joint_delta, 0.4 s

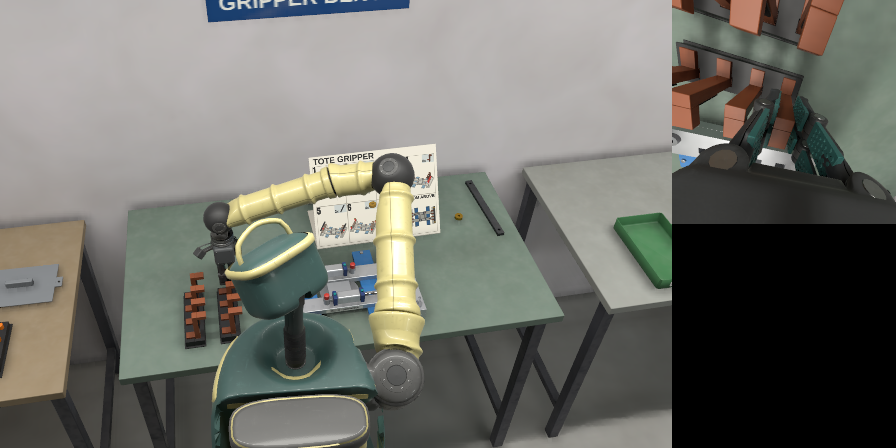R joints 117 10 73 108 112 71 -4, 568 181 97, 0 0 -100, 100 8 0, 19. Torso joints 541. Base. Camera -804 13 1568, 73 -8 -68, -9 -100 2

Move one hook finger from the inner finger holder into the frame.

R504501503499505504498491 B500500500
